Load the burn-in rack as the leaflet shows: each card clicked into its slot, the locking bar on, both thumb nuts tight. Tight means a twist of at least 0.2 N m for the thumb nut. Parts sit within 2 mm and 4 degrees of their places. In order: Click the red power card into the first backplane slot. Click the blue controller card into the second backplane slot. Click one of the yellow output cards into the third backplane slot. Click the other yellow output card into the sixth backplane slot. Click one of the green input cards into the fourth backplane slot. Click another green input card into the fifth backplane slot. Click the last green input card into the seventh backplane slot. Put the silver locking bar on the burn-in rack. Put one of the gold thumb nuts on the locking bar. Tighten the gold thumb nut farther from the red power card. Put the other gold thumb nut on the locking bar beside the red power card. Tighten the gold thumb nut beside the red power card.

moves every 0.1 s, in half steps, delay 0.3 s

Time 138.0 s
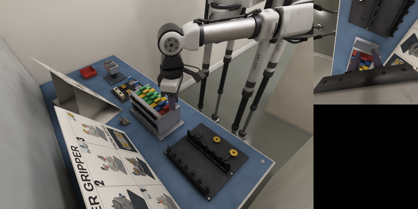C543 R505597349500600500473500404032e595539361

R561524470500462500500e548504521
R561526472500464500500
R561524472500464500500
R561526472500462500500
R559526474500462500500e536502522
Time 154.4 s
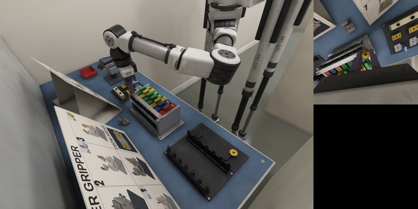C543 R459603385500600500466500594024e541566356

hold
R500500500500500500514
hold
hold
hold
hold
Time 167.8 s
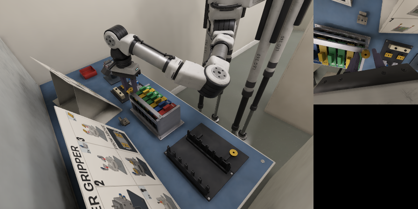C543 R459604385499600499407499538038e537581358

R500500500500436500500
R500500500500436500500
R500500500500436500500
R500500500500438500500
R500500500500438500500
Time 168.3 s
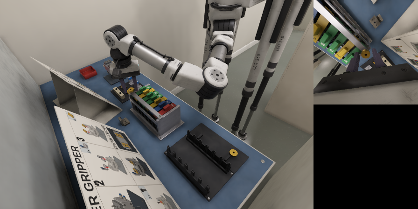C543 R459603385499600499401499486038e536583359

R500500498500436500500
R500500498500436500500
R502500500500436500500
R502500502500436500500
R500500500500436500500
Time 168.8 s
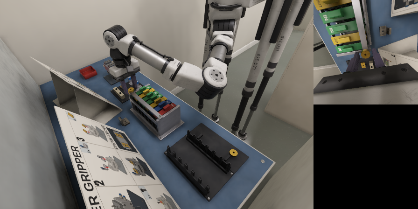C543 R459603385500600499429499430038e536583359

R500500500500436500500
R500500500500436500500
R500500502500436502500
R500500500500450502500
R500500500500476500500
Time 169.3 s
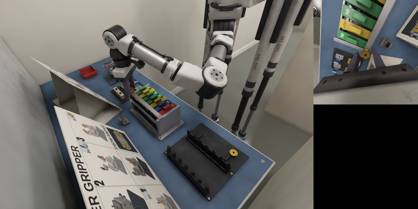C543 R459603385501600499479499402038e536583359

hold
R500500500
R500500500502500500500
hold
R500500498500500500500
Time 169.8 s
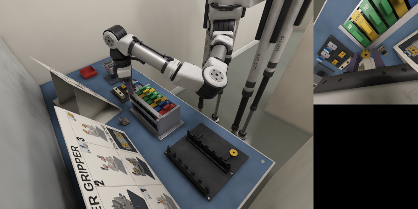C543 R459603386501600499513499401038e536583359

hold
R500500500
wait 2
R500500500500500500495
hold
R500500500500500500495
hold
R500500500500500500495
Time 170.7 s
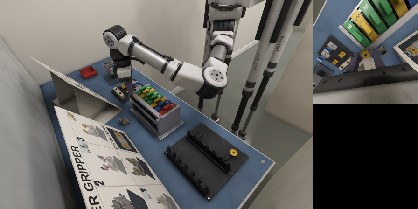C543 R459603385501600499513499401038e536583359

hold
R500500500500500500495
hold
R500500498500500500495
hold
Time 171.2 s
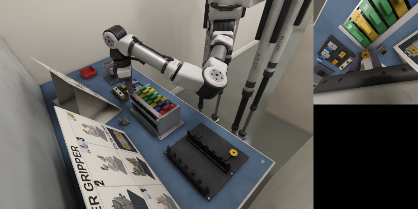C543 R459603385501600499513499401028e536583359

R500500500500500500495
R500500500500500500504
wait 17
R500500500500518500500
R500500498500550500500
R500500498500572500500
R500500498500580500500
R500500500500582500500
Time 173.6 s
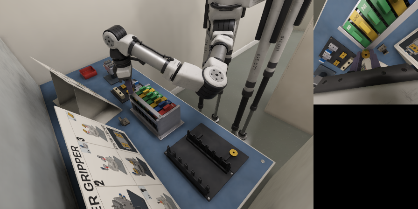C543 R459603386500600499504499400024e536583359

R500500500500584500500
R500500500500584500500
R500500500498582500500
R500500500498582500500
R500500500500582500500
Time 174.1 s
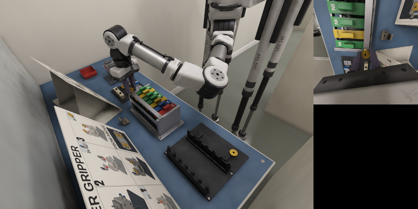C543 R459603386500600499436499423024e536582359

R500500500500582500500
R500500500500582500500
R500500500500584500500
R500500500498584500500
R500500500498582500500
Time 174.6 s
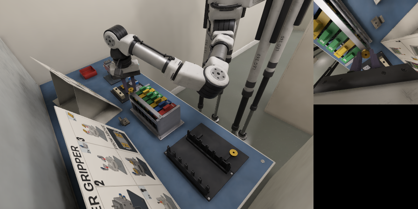C543 R459604385499600499401499487024e537582359

R500500500500582498500
R500500500500582498500
R500500500500582500500
R500500500500582500500
R500500500498584500500
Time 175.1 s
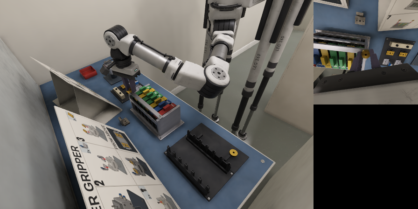C543 R459604385499600500419500558024e537581358

R500500500498584500500
R500500500500564500500
R500500500500532500500
hold
hold
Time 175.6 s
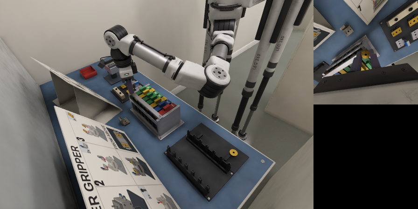C543 R459604385499600500479500598024e537581358

R500500500500500500515
R500500500500500500514
hold
hold
hold
hold
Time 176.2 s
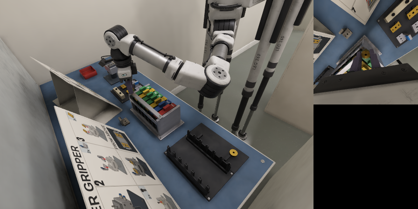C543 R459604385499600500487500599031e538581358

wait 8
R500500500500486500500
R500500500500462500500
R500500500500444500500
R500500500500436500500
R500500500500436500500
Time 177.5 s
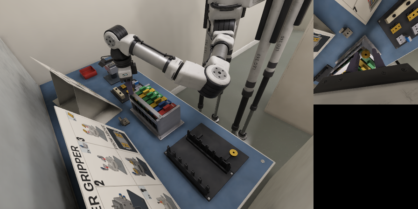C543 R459604385499600500480500598038e538581358

R500500500500436500500
R500500500500436500500
R500500500500436500500
R500500500500436500500
R500500500500436500500
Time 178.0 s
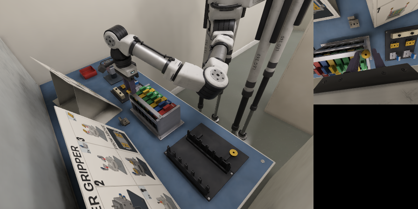C543 R459604385499600499430500571038e537583359

R500500500500436500500
R500500500500436500500
R500500500500436500500
R500500500500436500500
R500500500500436500500
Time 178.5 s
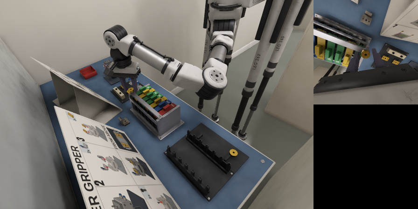C543 R459604385500600499402500521038e536584359

R502500500500436500500
R502500500500436500500
R500500500500438500500
R500500500500438500500
R500500500500436500500
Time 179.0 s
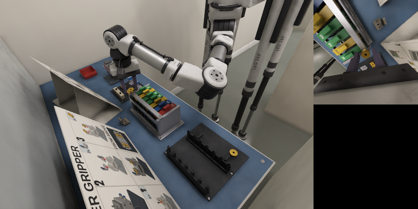C543 R459604385500600499407500464038e536583359

R500500500500436500500
R500500500500436500500
R500500500500436500500
R502500500500436500500
R502500500500436500500
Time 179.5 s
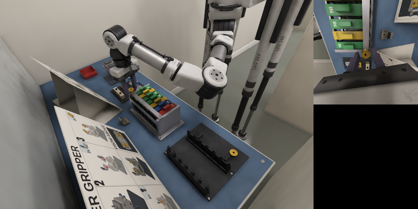C543 R459604386501600499442499419038e536583359

R500500500500436500500
R498500500500436500500
R498500500500450500500
R500500500500476500500
R500500500500494500500
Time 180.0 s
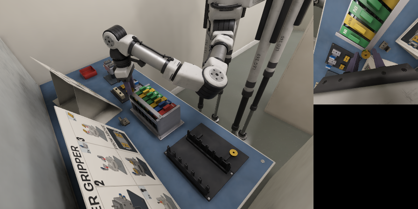C543 R459604386501600499496499400038e536583359

hold
hold
hold
R502500500
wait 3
R500500500500500500495
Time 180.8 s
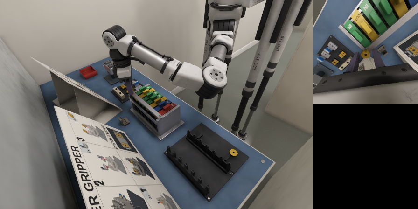C543 R459604386501600499513499401038e536583359

hold
R500500500500500500495
hold
R500500500500500500495
hold
R500500500500500500495
hold
R500500500500500500495
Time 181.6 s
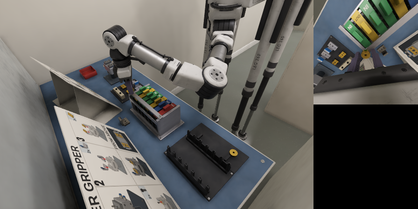C543 R459604386501600499513499401033e536583359

hold
R500500500500500500495
R500500500500500500495
hold
R500500500500500500495
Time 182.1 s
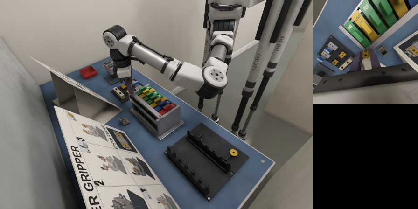C543 R459604386501600499513499401024e536583359

R500500500500500500504
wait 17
R500500500500518500500
R500500498500550500500
R500500498500572500500
R500500498500580500500
R498500500500582500500
R498500500500584500500
R498500500500584500500
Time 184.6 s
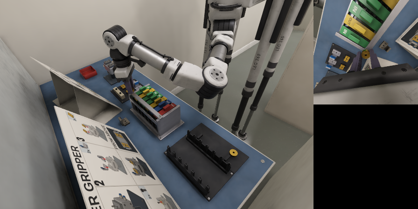C543 R459604386501600499483499401024e536582359

R500500500500582500500
R500500500500582500500
R500500500500582500500
R500500500500582500500
R500500500500582500500
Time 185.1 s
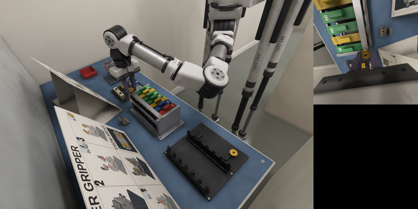C543 R459604385500600499420499439024e537582359

R500500502498584500500
R500500502498584500500
R500500502500582500500
R500500500500582498500
R500500500500582498500
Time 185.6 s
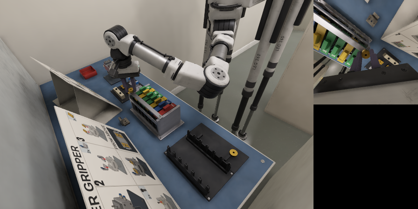C543 R459604385499600499400499510024e537581358

R500500500500582498500
R500500500500582500500
R500500500500584500500
R500500500500584500500
R500500500500564500500
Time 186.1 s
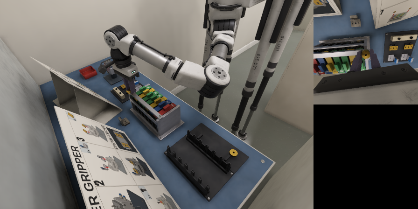C543 R459604385499600499433500575024e537581358

R500500500500532500500
hold
hold
R500500500500500500514
hold
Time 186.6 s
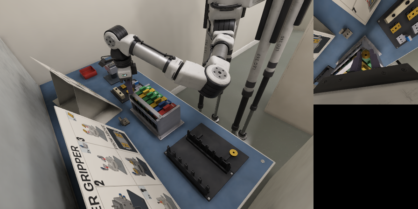C543 R458604385498600500486500599024e538581358

hold
hold
hold
hold
hold
hold
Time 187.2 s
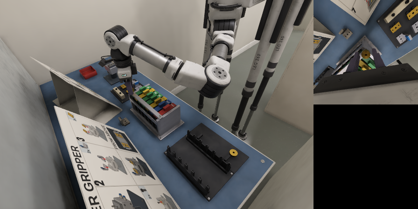C543 R458604385498600500487500599038e538581358

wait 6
R500500500500486500500
R500500500500462500500
R500500500500442500500
R500500500500436500500
R500500500500436500500
R502500500500436500500
R500500500500436500500
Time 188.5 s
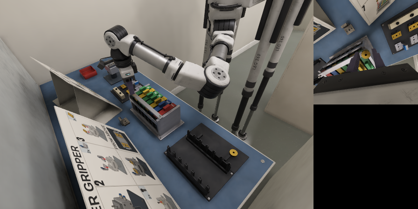C543 R458604385499600499458500591038e537582358

R500500502500436502500
R500500502500436500500
R500500500500438500500
R500500498500438500500
R500500500500436500500
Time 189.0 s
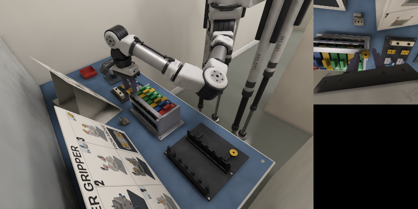C543 R459604385498600499415499553038e536584359

R500500500500436500500
R500500500500436500500
R502500498500436500500
R502500500500436500500
R500500500500436500500
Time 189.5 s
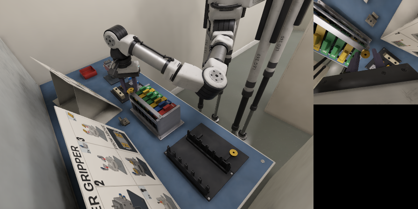C543 R459604385499600498400499498038e536584359

R500500500500436500500
R500500500500436500500
R500500500500436500500
R500500500500436502500
R500500500500436502500
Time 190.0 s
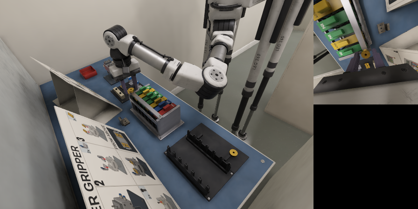C543 R459604385500600498418499443038e536583359

R500500500500436500500
R500500500500436500500
R500500500500436500500
R500500500500436500500
R500500500500438500500
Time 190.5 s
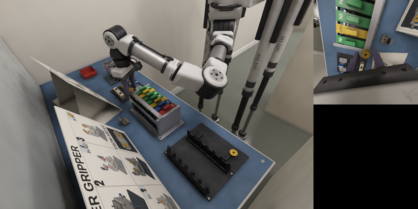C543 R459604385501600498457499410038e536583359

R500500502502452500500
R500500500502474500500
hold
hold
hold
